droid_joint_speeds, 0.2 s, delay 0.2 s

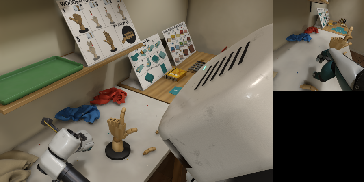R joints 31 -9 90 -50 -94 93, 556 -295 125, 46 -7 -89, -12 -99 2, 37, tips 15 21 124, 23 72 125, 6 73 125, -10 40 66, -21 39 59. Torso joints 337. Base. Camera 53 188 761, 38 -78 -50, -90 -44 0

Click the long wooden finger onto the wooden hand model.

[0.25, -0.06, -0.67, -0.02, -0.07, -0.23, 0.63, 0.000, 0.000, 0.000, 0.000, 0.000, 0.000, 0.000, 0.000, 0.000, 0.000, 0.000, 0.000, 0.000, 0.000, 0.000, 0.000, 0.000, 0.000, 0.00]
